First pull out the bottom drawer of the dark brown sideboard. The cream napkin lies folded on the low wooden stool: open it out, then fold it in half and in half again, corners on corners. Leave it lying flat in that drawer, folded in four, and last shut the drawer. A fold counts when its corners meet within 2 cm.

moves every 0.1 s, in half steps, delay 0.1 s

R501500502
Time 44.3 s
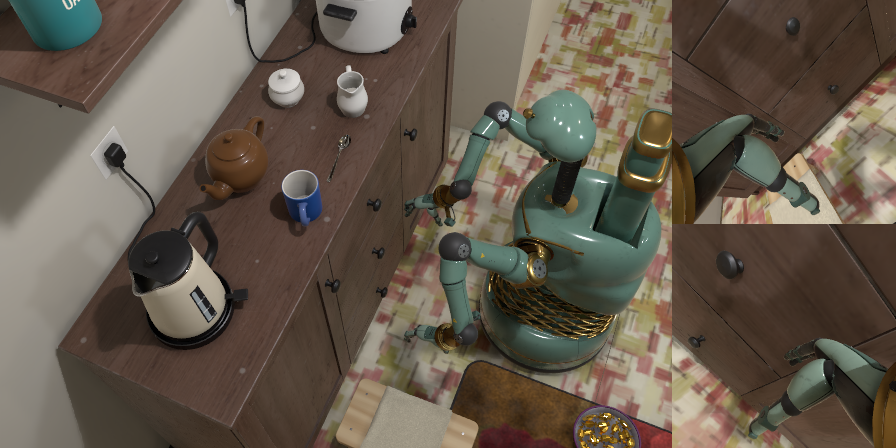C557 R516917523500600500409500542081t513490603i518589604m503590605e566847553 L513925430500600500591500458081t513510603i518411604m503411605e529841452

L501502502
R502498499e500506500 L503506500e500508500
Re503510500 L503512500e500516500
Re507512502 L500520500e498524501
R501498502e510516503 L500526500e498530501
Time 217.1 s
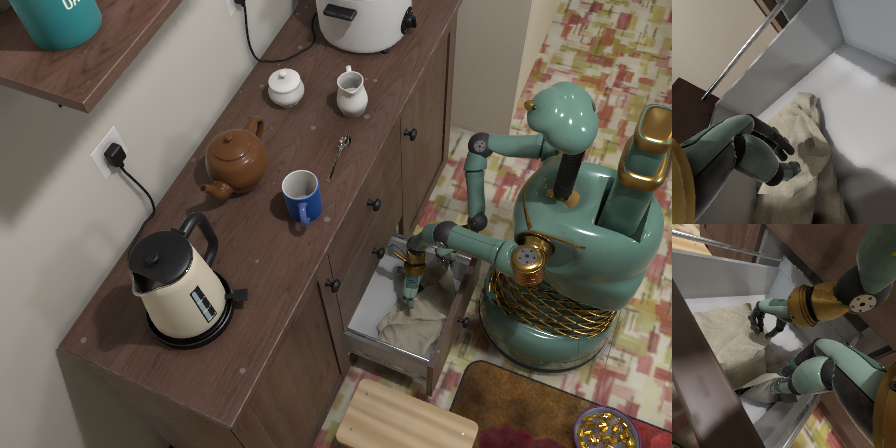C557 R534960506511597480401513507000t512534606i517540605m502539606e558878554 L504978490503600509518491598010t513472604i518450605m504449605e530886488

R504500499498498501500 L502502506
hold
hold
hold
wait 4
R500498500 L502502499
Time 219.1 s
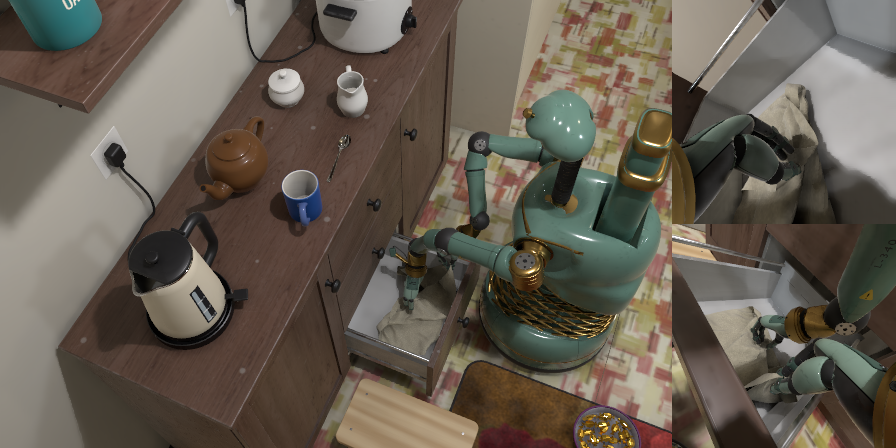C557 R535959506510597479401511505000t511534606i517540605m502539606e558879556 L504985492502600509519491598013t513473605i518448605m504448605e531894488

hold
L500500500
L493504508
L491508512
L493510508
L498510501
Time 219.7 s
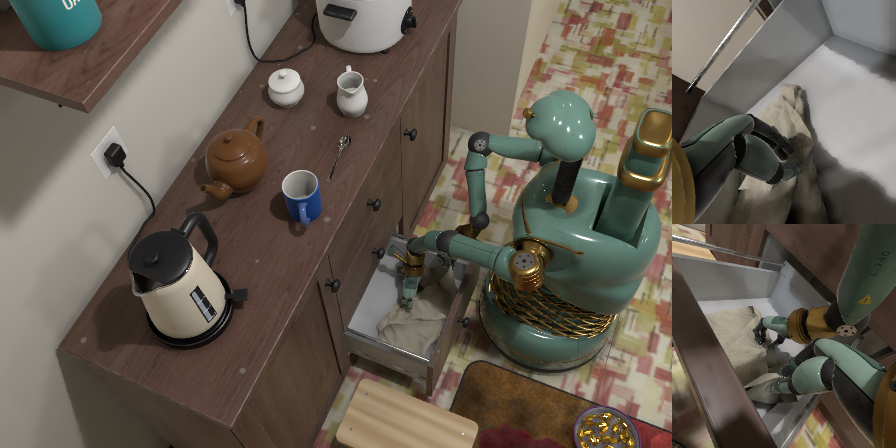C557 R535960506510597479401511505000t511534606i517540605m502539606e558879556 L503986494502600509519491598013t513473605i518448605m504448605e532898488

L502508499
L502506499
L502504499
hold
hold
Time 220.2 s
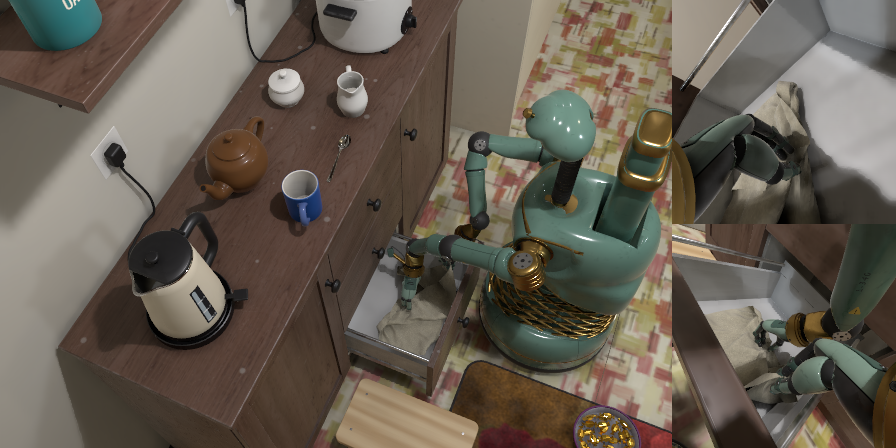C557 R535960506510597479401511505000t511534606i517540605m502539606e558879556 L503988494502600509519491598013t513473605i518448605m504448605e534902487

hold
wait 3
L502500503t500494499i500504500m500504500
L503500508
L505498509t500495500i500504500m500504500
L503498508t500496500i500505500m500505500
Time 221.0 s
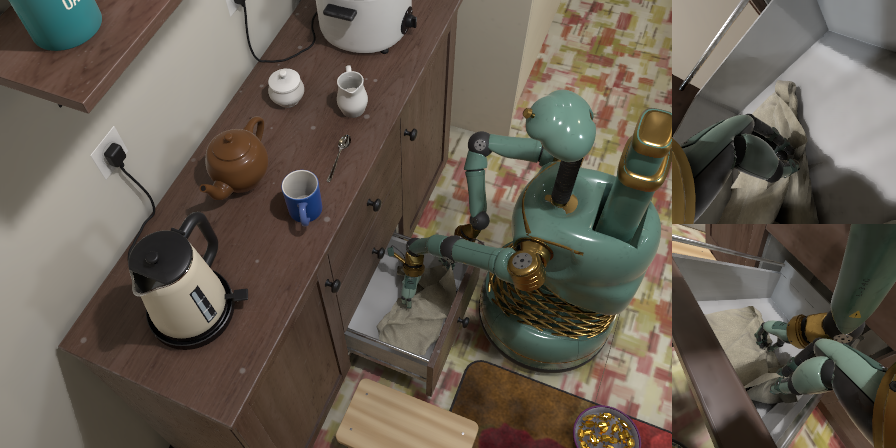C557 R535960506510597479401511505000t511534606i517540605m502539606e558879556 L503988495502600509519491598005t513469604i518451605m504451605e535903487

hold
L503498500t500496500i500505500m500505500
Lt500496500i500505499m500505500
Lt500495500i500506499m500505500
Lt500494500m500506500
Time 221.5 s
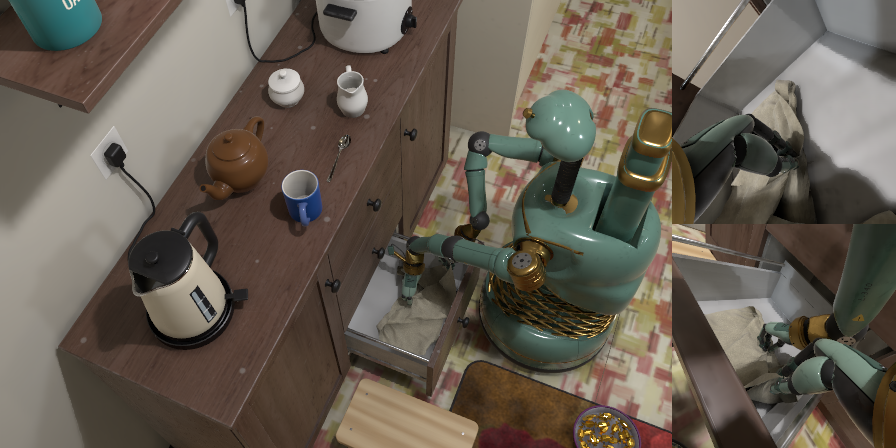C557 R535960506510597479401511505000t511534606i517540605m502539606e558879556 L503988496502600509519491598000t513466605i518457606m504457606e535904488

Lt500494499i500502499m500502499
Lt500491497i499504498m500503498
Lt501485495i499508497m500507497
Lt501484495i499508497
hold
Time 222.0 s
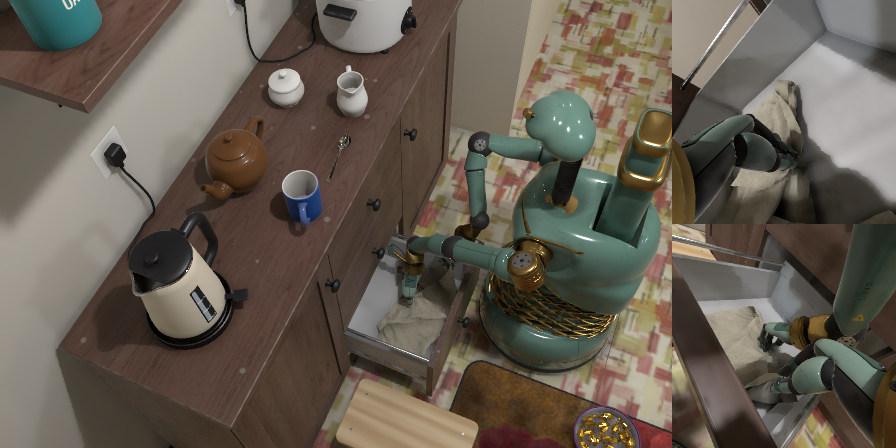C557 R535960506510597478401511505000t511534606i517540605m502539606e558879556 L503988496502600509519491598000t512465606i518460605m502459606e535904488

hold
Li498508497
hold
L502496499
L500490497
L501482494
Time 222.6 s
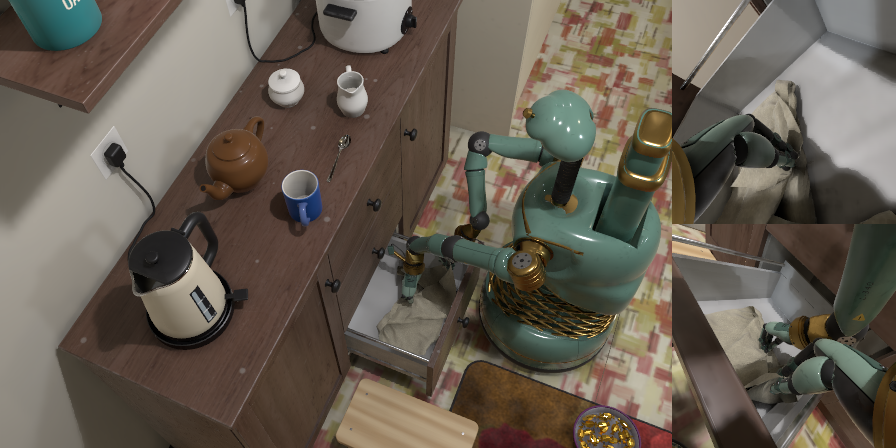C557 R535960506510597478401511505000t511534606i517540605m502539606e558879556 L503988496502600509519491598000t511462605i518459605m503463605e535904488

L503472490
L505470483
L505472478m501503498
L505478481
L505482483t501500500i499500500m501496500
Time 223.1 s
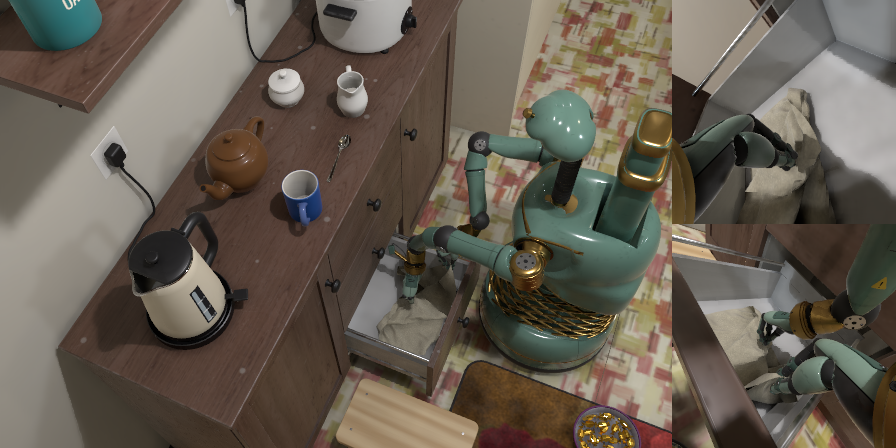C557 R535960506510597478401511505000t511534606i517540605m502539606e558879556 L504981492501600509519491598000t511462605i518459605m503463605e530892489

L504488489t501501499
hold
Lt501500499
Lt501497499i500504499m500499500
Lt501493498i500506498m500501500
Lt501493498
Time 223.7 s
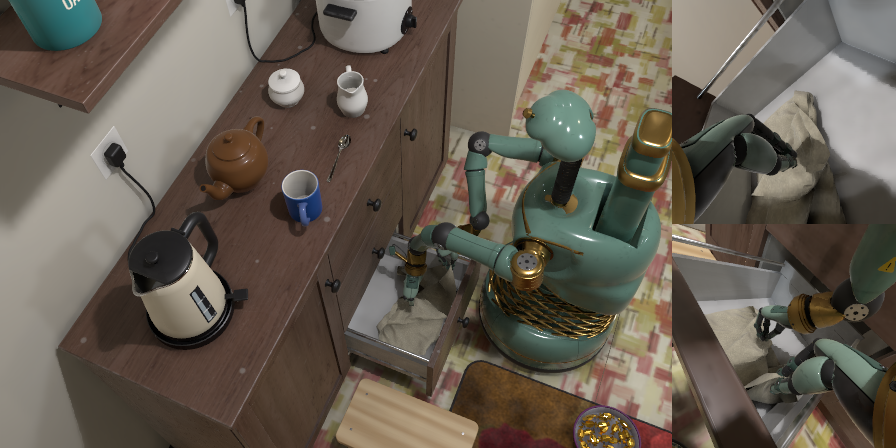C557 R535960506510597479401511505000t511534606i517540605m502539606e558879556 L504979491502600509519491598000t512463605i518457606m504460605e529888488

Lt501495499i499504499m500500499
Lt501498499i499502499m500499500
hold
Lt501497499
Lt501494498i500503499m500501500
hold
Lt501494498
Lt501496499i499501500m500499500
hold
Lt501495499i499502499m500500499
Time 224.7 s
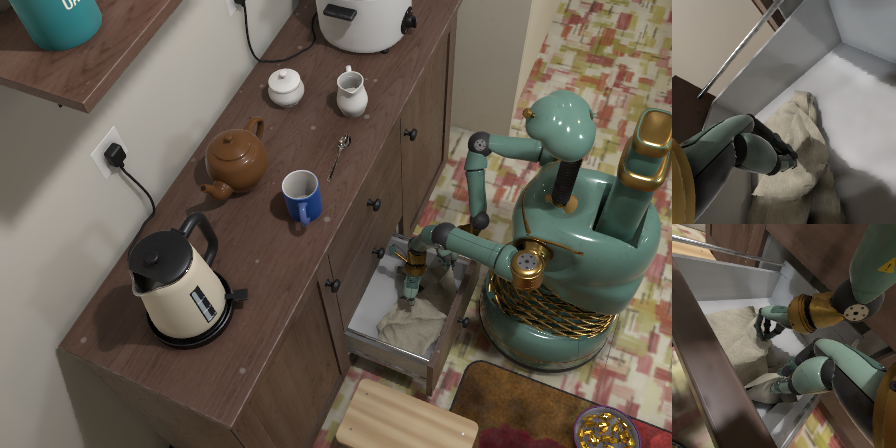C557 R535960506510597479401511505000t511534606i517540605m502539606e558879556 L504979491502600509519491598000t512464605i518459605m503459605e529888488

Lt501494498i500504498
Lt501493497i500505498m500502499
Lt502492497i499506498
Lt502491497i499507498
hold
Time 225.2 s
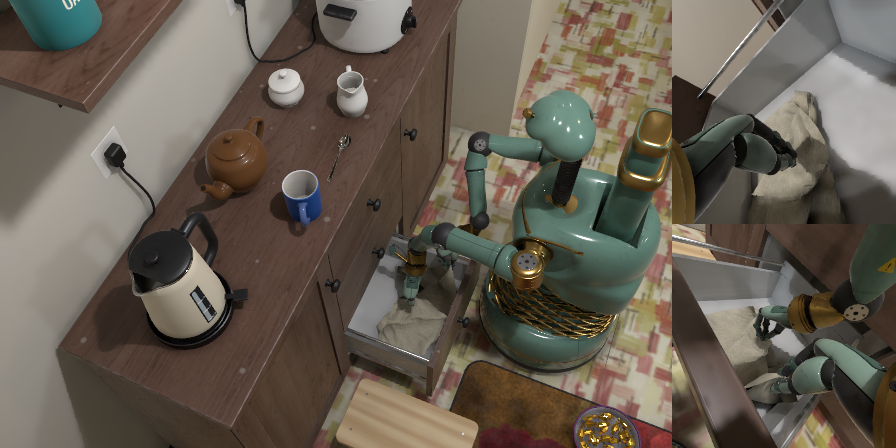C557 R535960506510597479401511505000t511534606i517540605m502539606e558879556 L504979491502600509519491598000t512463604i518457606m503459605e529888488

Lt501494498i499505498
Lt501497499i499503499m500501500
hold
hold
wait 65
L501502512504496499500t502497499i500501499m500499500
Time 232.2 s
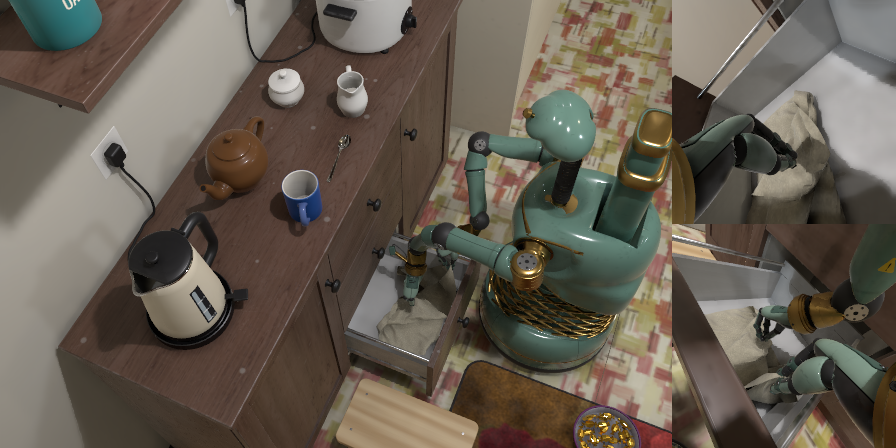C557 R535960506510597479401511505000t511534606i517540605m502539606e558879556 L504979491502600509519491598000t511464604i518458606m503459605e529888488

L501506524508492501500t501506501i500493501m500492501
L502512534513486500500t501517501i501484501m500486501
L503518539516484500500t501519500i501483500m500480500
L504522528511490501500t501516499i500484499
L503522513i499490499m501490500
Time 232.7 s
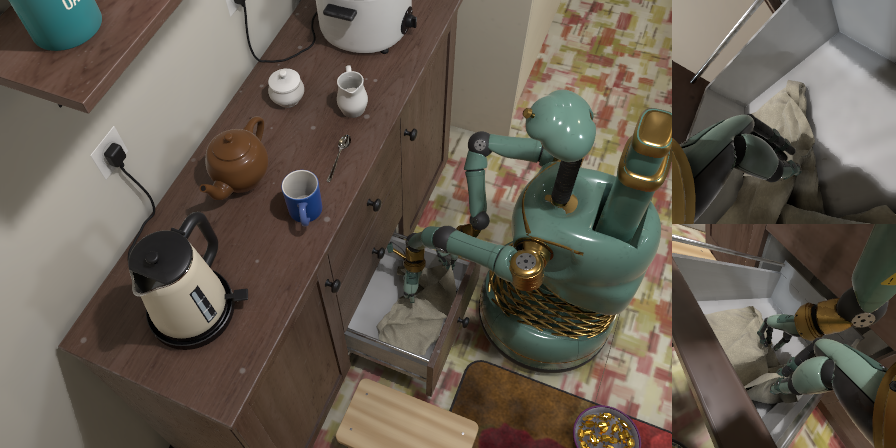C557 R535960506510597479401511505000t511534606i517540605m502539606e558879556 L505982498501598517510483598018t512476605i518447607m503446606e530892488

L501518504
L501514502
L503510500
hold
L502502499
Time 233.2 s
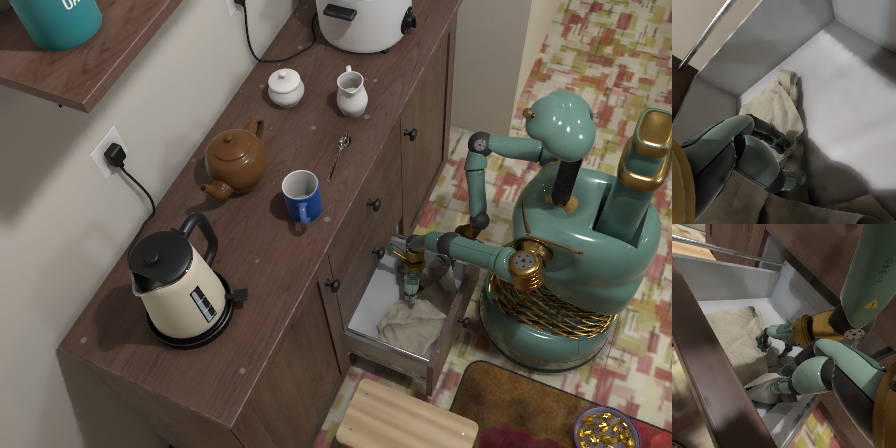C557 R535960506510597479401511505000t511534606i517540605m502539606e558879556 L505987500500598519509481598036t513485604i517437606m504436606e532899488

L502500499
hold
hold
hold
L501498494
L501498489
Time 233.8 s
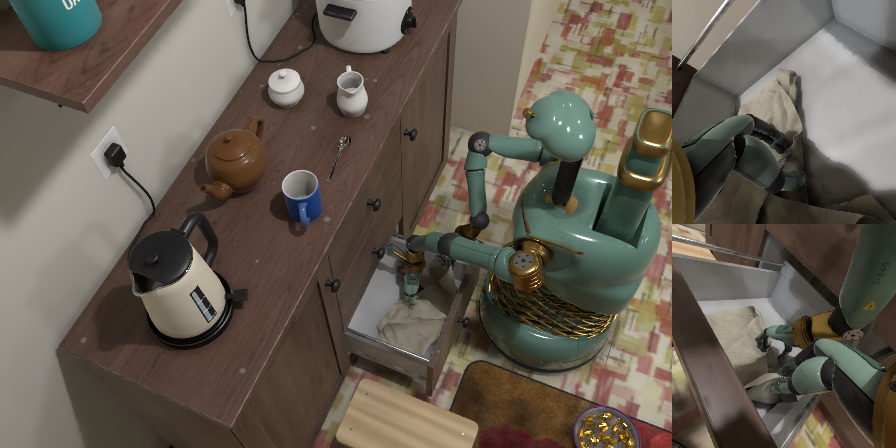C557 R535960506510597478401511505000t511534606i517540605m502539606e558879556 L505987500500598519509481598036t513485604i517437606m504436606e533899488

L502500483
L504500479
L503498478
L501498476
L502500480
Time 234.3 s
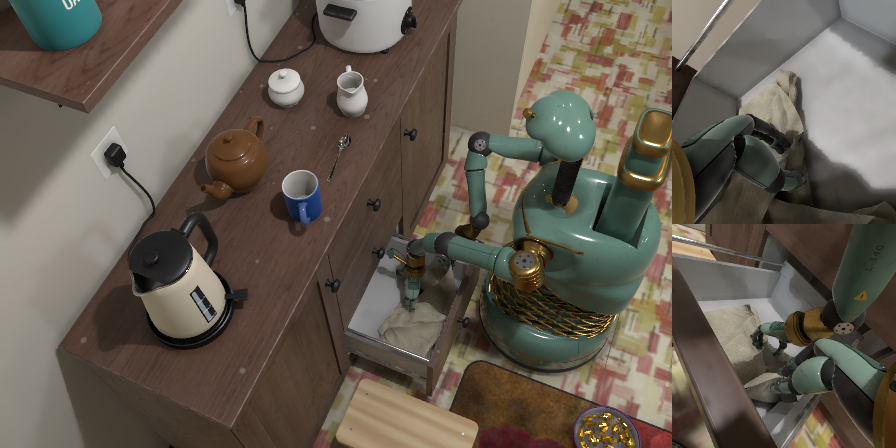C557 R535960506510597478401511505000t511534606i517540605m502539606e558879556 L505987496500598519509481598036t513485604i517437606m504436606e530896486

L503498485
hold
hold
L502500499
hold
hold
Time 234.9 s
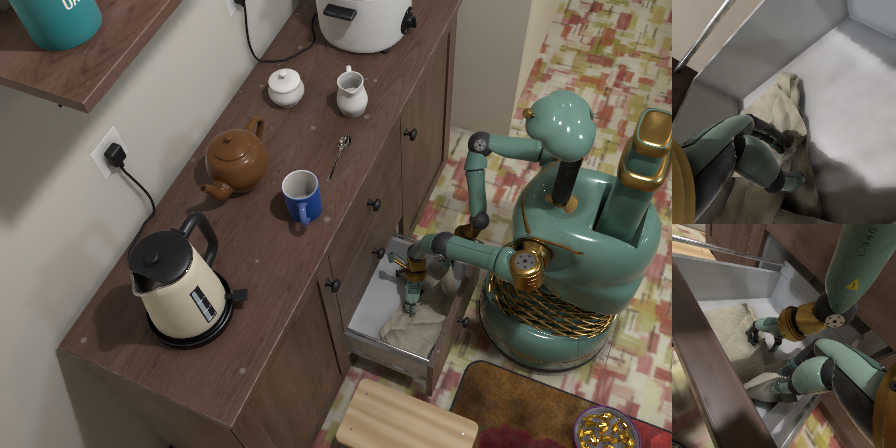C557 R535960506510597479401511505000t511534606i517540605m502539606e558879556 L505987492500598519509481598036t513485604i517437606m504436606e528894485

L500500500494498499500
L498502501489496499500
L500502503486496498500
L500500503486494498500
L501500502487494500500
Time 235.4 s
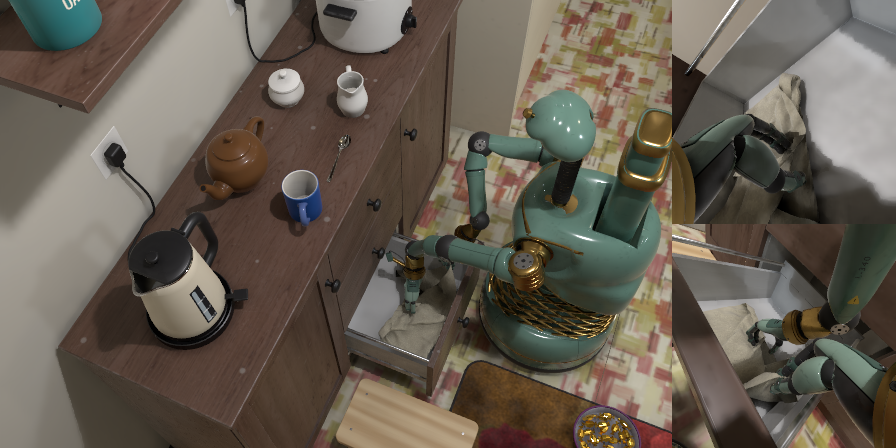C557 R535960506510597479401511505000t511534606i517540605m502539606e558879556 L505988493501599511506489599036t513485604i517437606m504436606e531899486

L503502500490496500500
hold
L503498498497498500500e530538496
L503496498497498500500e526532497
L505496496e510514500
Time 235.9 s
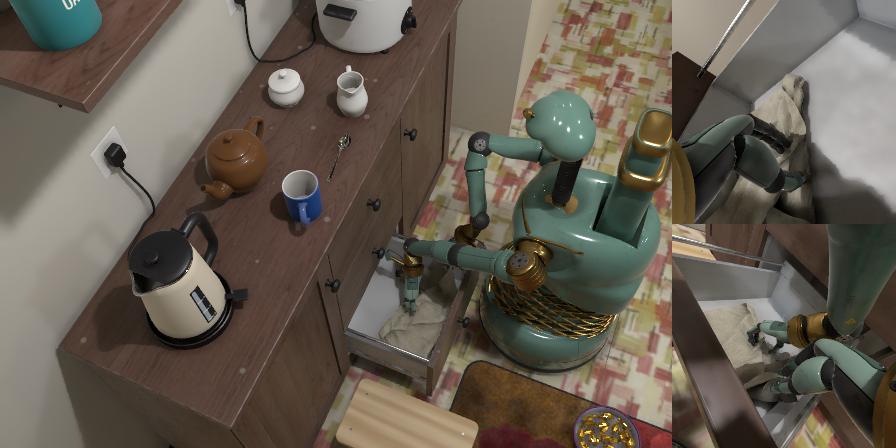C557 R535960506510597479401511505000t511534606i517540605m502539606e558879556 L505988493502600504503496600036t513485604i517437606m504436606e539911486

L503496498498500501500
hold
hold
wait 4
Le510514497
Le515524496
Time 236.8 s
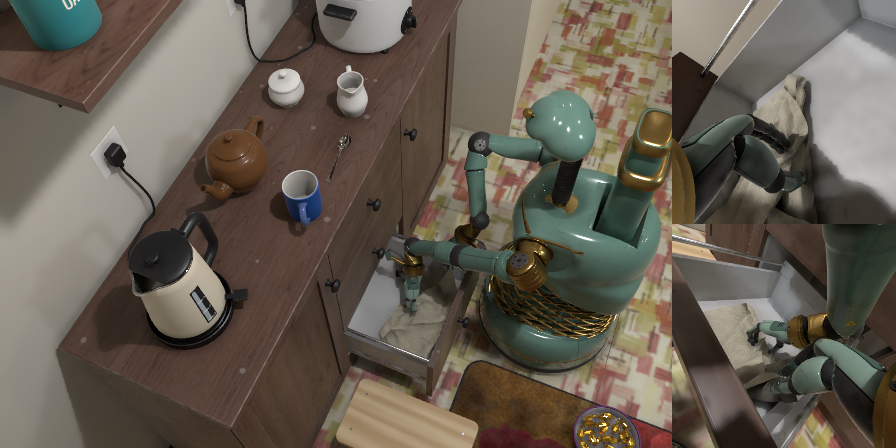C557 R535960506510597479401511505000t511534606i517540605m502539606e558879556 L505988493501600503503496600036t513485604i517437606m504436606e541912486

L502500499e510518497
Le503508500
hold
hold
hold
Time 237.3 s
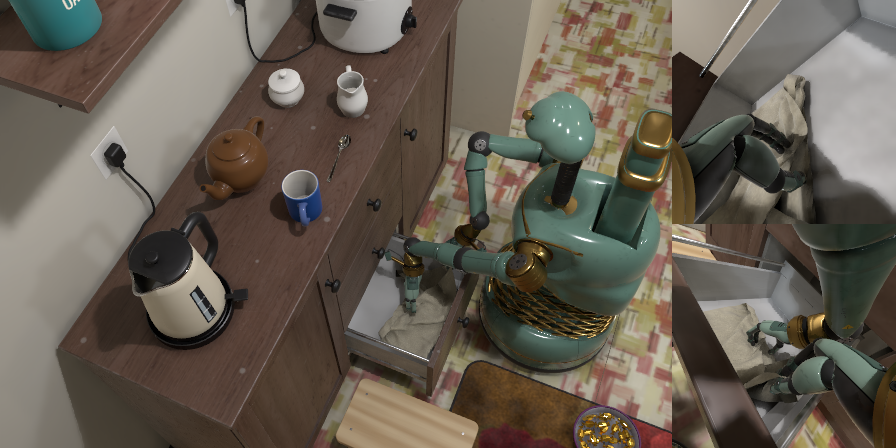C557 R535960506510597479401511505000t511534606i517540605m502539606e558879556 L505988493502600503503497600036t513485604i517437606m504436606e543916485

L502494499
Re500502497 L502484499e497486500
Re500500497 L503476498e497474500
Re500498497 L503474498e497472500
L503482498e497480500
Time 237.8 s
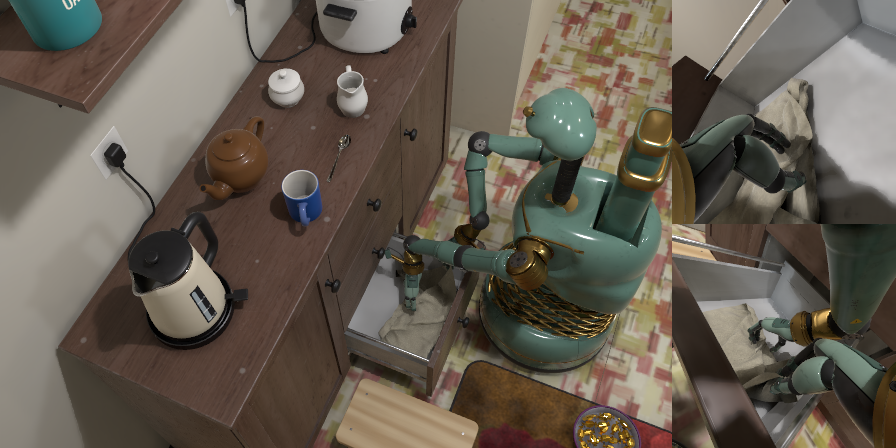C557 R535959506510597478401511505000t511534606i517540605m502539606e558879556 L505985493501600503502497600036t513485604i517437606m504436606e543913485

L502490499e497490500
hold
hold
R500498500
hold
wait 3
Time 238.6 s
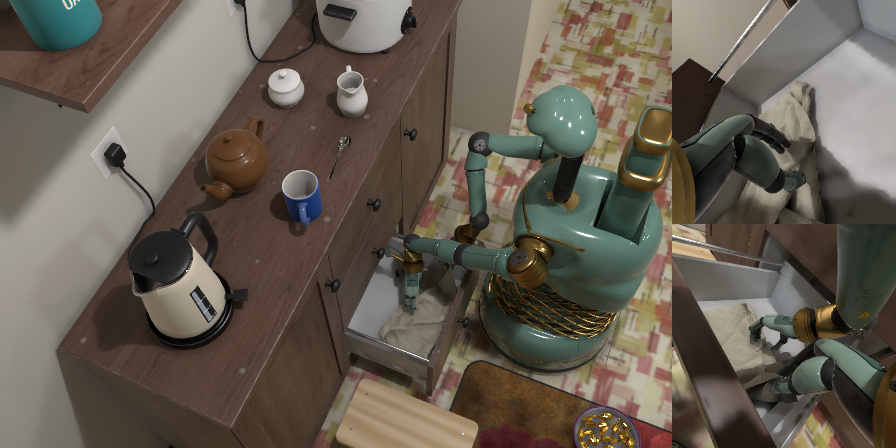C557 R535959506510597478401511505000t511534606i517540605m502539606e558878555 L505983493501600503503497600036t513485604i517437606m504436606e543911485

L499498498
L495496497500502503500
L491496495498504504500e484482502
L488496494498506504500e468466505
L488492491500506503500e467460503
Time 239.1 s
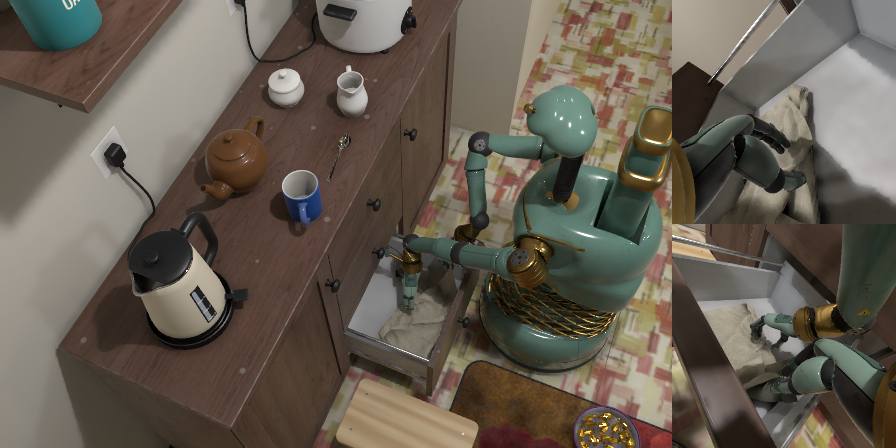C557 R535959506510597479401511505000t511534606i517540605m502539606e558878555 L503983492500600503505497600036t513485604i517437606m504436606e541909486

L490488487500506503500e467460503
L492486483500504503500e468454502
L495484478500504503500
L503480475
L509478473502502499500
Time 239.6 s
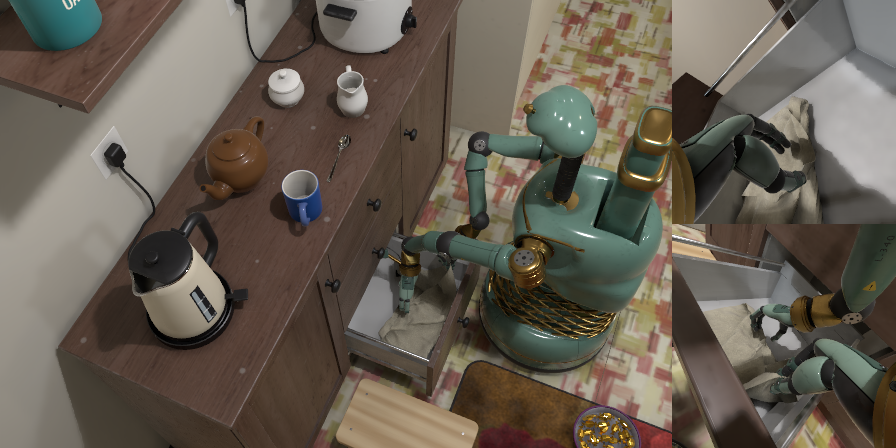C557 R535959506510597479401511505000t511534606i517540605m502539606e558878555 L500980488497600502509498600036t513485604i517437606m504436606e532896487

L515476470
L520476471502498496500
L522478473502496496500
L520482477502496496500
L518484484
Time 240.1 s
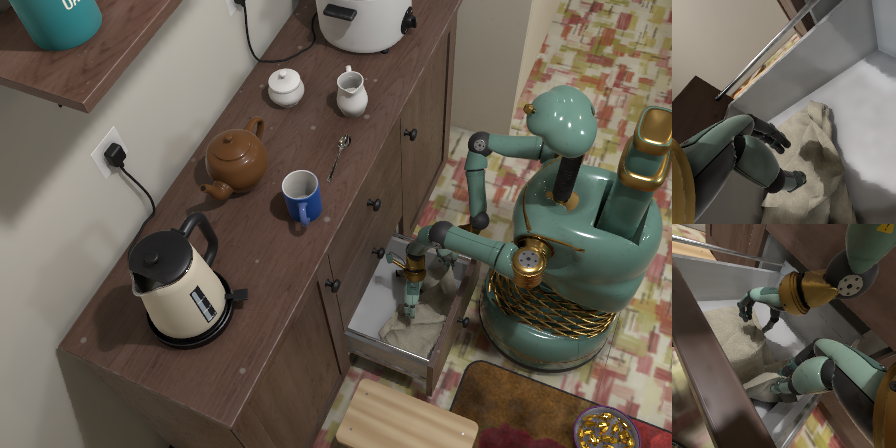C557 R535959506510597479401511505000t511534606i517540605m502539606e558878555 L504974481499600505508495600036t513485604i517437606m504436606e526882486

L513488490
L508494494
hold
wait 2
L500498500
R502498499e500502500 Le498502497
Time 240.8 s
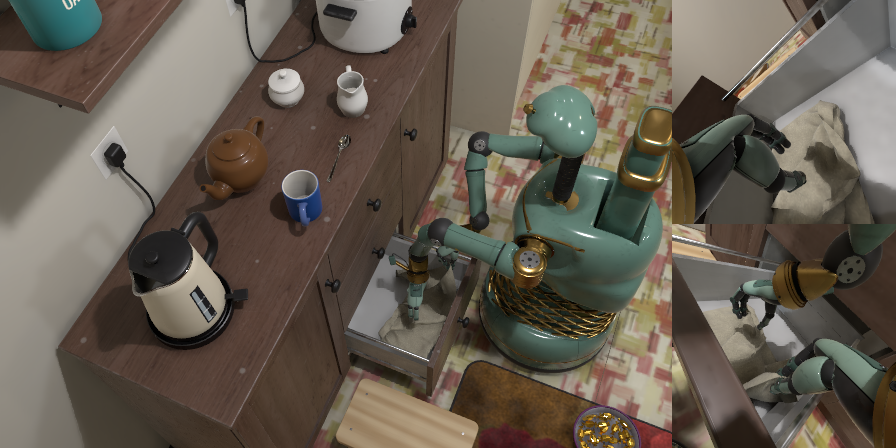C557 R535959506510597479401511505000t511534606i517540605m502539606e558878555 L506972479500600505507495600036t513485604i517437606m504436606e526878486

Re500502503 Le498502497
R501498502e501504504 L503498500e497500500
Re499506506 Le496502498
Re500504503 Le500502497
Re501504502 Le500504497
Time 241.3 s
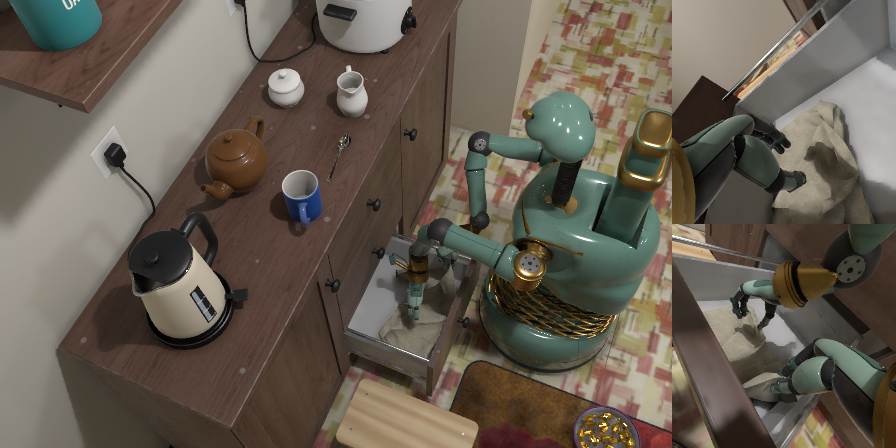C557 R535959506510597479401511505000t511534606i517540605m502539606e558879556 L506972479500600505507495600036t513485604i517437606m504436606e525877485

Re502506503 Le502504496
Re505506503 Le501506494
Re505506503 Le502506493
R502500499e507508502 Le502508493
Re507508502 L500500500e503508495
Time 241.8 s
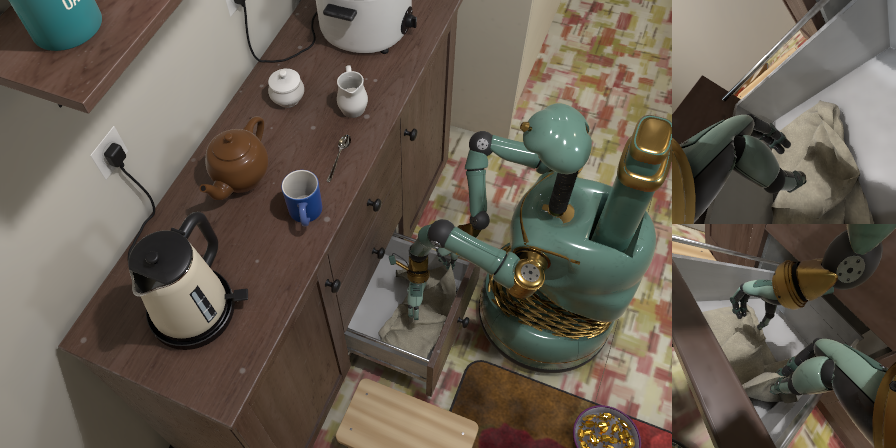C557 R535959506510597478401511505000t511534606i517540605m502539606e559880557 L506972479500600505507495600036t513485604i517437606m504436606e526878484

R500502500e504506502 Le502508496
Re503504500 Le500506497
hold
L502502499
hold
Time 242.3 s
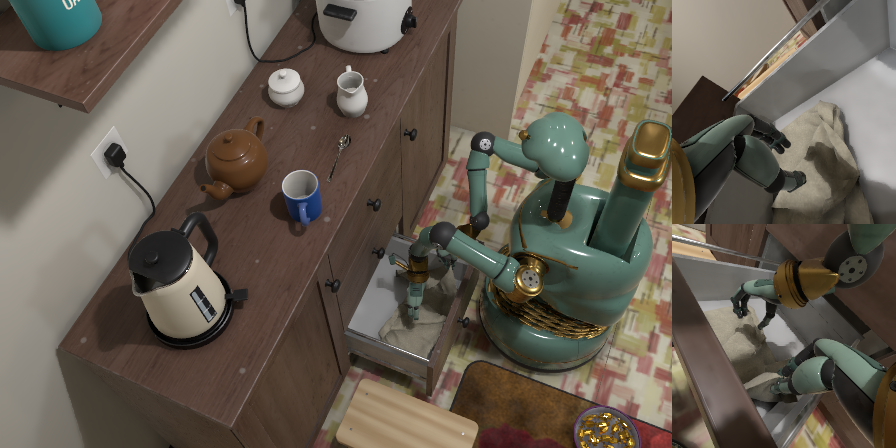C557 R535959506510597478401511505000t511534606i517540605m502539606e561881557 L506972479500600505507495600036t513485604i517437606m504436606e527879483

hold
hold
L499508511499496498500t500495500i500506499m500506499
L497518522496492498500
L495530532494490499500t500495500i500506500
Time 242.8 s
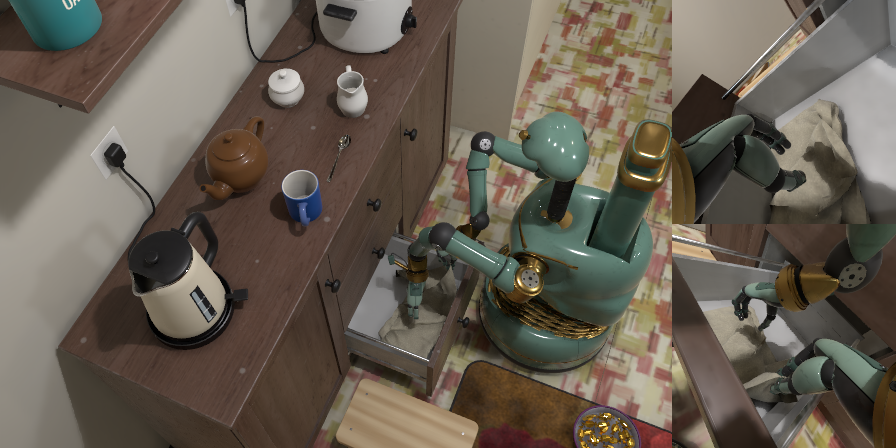C557 R535959506510597478401511505000t511534606i517540605m502539606e560881557 L506973480501600504505496600031t513483604i517440605m504439605e526880484

L493536539492490499500t500496500i500504500m500504500
L491540543492490499500t500496500m500504500
L491540540492488499500t500496500
L495534527i500502500m499500500
L500528513498496501500i500501500m499500500
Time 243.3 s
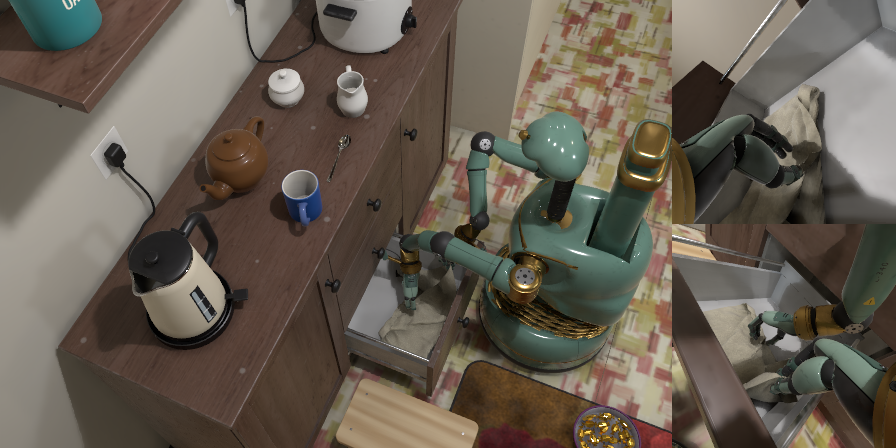C557 R535960506510597478401511505000t511534606i517540605m502539606e560881557 L504984490503600496495504600020t513477604i517445605m504445605e528899489

L501522504t500498499i500501500m500501500
L500516500t500501500i500499500m500499500
L499510498t499500500m500501500
L500506500
L500502500m500499500
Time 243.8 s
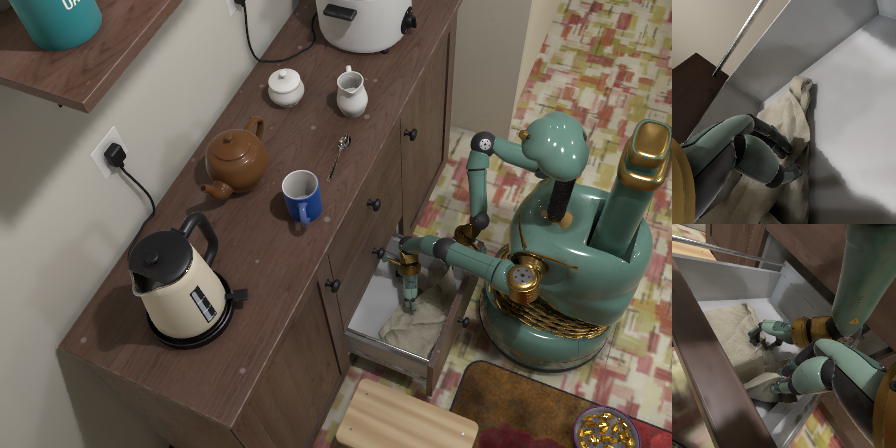C557 R535959506510597478401511505000t511534606i517540605m502539606e560881557 L504988491502600496494504600019t513476604i517445605m503445605e530908489

Lt500496499i500503499m500501500
Lt501492498i500506499m500502499
Lt501492498
hold
Lt500498500
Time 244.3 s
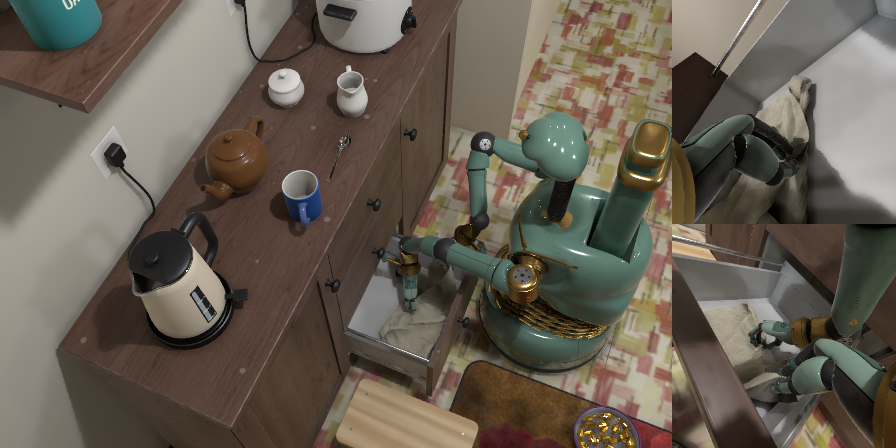C557 R535960506510597478401511505000t511534606i517540605m502539606e560881557 L504989492502600496494504600008t513469602i517450604m503447604e530908489

Lt500502501i500499500m500500501
hold
Lt500503501i500498501
Lt499503501
hold
Lm500501500
L502500499t500502500i500499500m500499500
L502500499503500500500t500509501i500492501m500493501
Lt500517501i500483501m500485501
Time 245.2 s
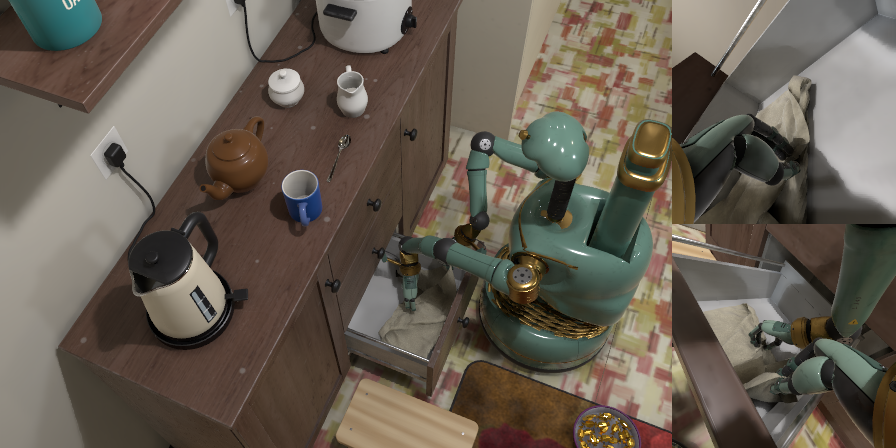C557 R535960506510597478401511505000t511534606i517540605m502539606e560881557 L504989492502600496494504600012t513472604i517449605m503447605e530908489

L502500499501500502500t500519500i500482500m500485500
Li500484499m500486499
Lt500510500i501489499m501489499
Li500496499m501492499
Li500501500
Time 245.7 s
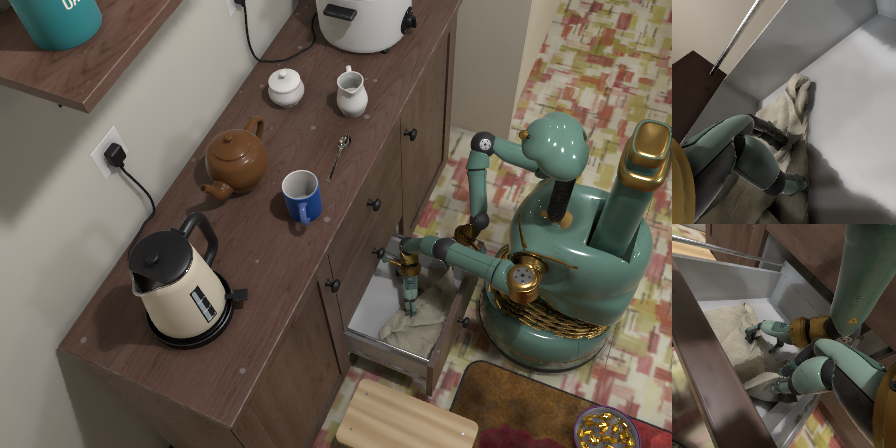C557 R535960506510597478401511505000t511534606i517540605m502539606e560881557 L504989491502600497494503600052t513492604i518427605m503428605e530907489

Lm500501500
Lt500497500i500503501m499501501
Lt500491500i500505501m499503501
Lt501489499i500506500m500503500
Lt501491499m500503500
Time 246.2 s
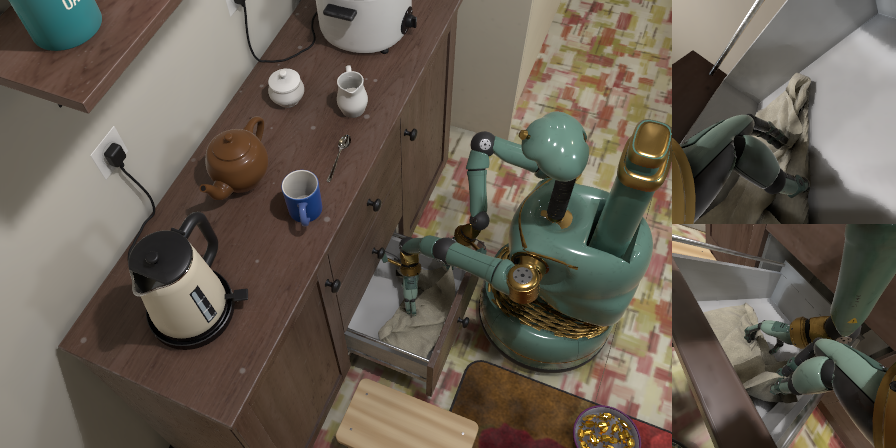C557 R535960506510597478401511505000t511534606i517540605m502539606e560881557 L504989491502600497494503600049t513490605i518430606m503426605e530907489

Lt500493499i500505499m500504500
Lt500497500i500504500m500505500
hold
Lm500503500
Li500502500m500502500
Lm500502500
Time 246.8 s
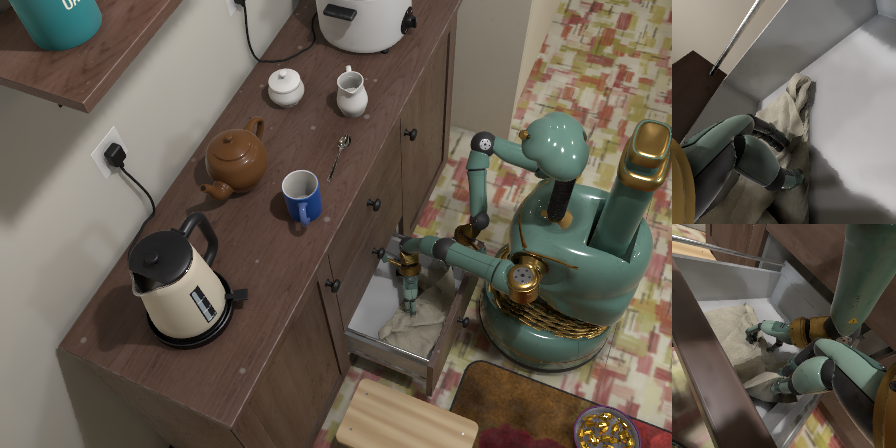C557 R535960506510597478401511505000t511534606i517540605m502539606e560881557 L504989491502600497494503600035t513482604i517436605m503433605e530907489

hold
L500498497506500501500t500496500i500504500m500503500
L501496492514500502500t500492499i500506499m500504500
L503496490516500500500t500492499i500506499
L503498490t500493498i500505499m500504499
L503498490t500495499i500504500m500504500
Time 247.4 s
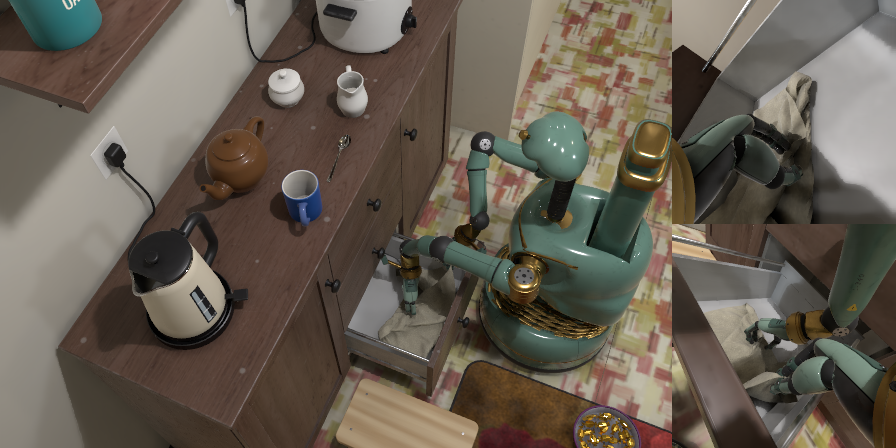C557 R535960506510597478401511505000t511534606i517540605m502539606e560881557 L504988490501600505494495600024t513476604i517442605m504437605e527902487

Lt500496499i500504499
L500500500t499503502i500500501m500502501
L501500502t499502502i500502501m500504500
Lt499501501m500505500
Lt500497500i500504500m500505500
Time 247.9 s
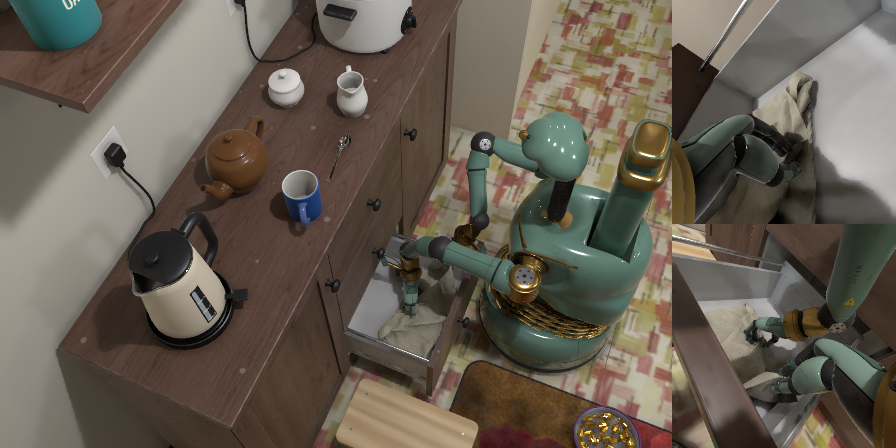C557 R535960506510597478401511505000t511534606i517540605m502539606e560881557 L504988489501600505494495600018t513474604i517446605m504442605e526901486

Lt500496500i500505500m500505500
Li500505500m500505500
Lt500497500i500505500m500505500
Lt500496500i500505500m500505500
Lt500496500i500505500m500505500
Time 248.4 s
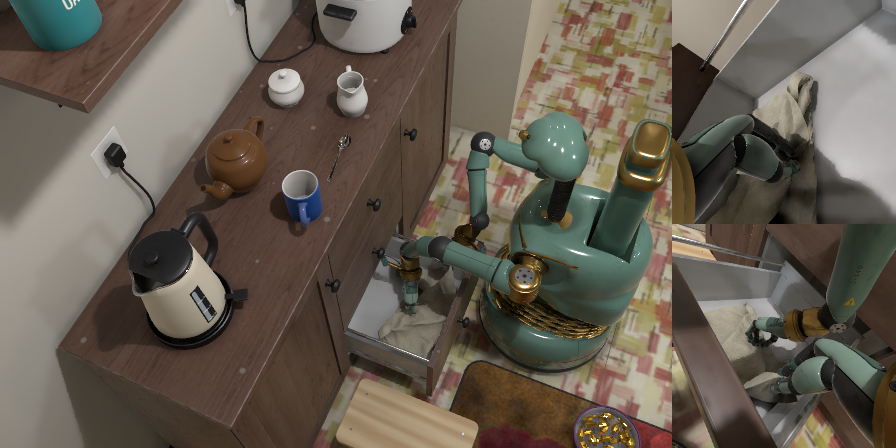C557 R535960506510597478401511505000t511534606i517540605m502539606e560881557 L504988490501600505494495600007t513470604i517452605m504450605e526901486

Lt500496500i500506499m500505500
Lt500496500i500506499m500505500
Lt500495500i500506499m500505500
Lt500494500m500505500
Lt500493500m500505500
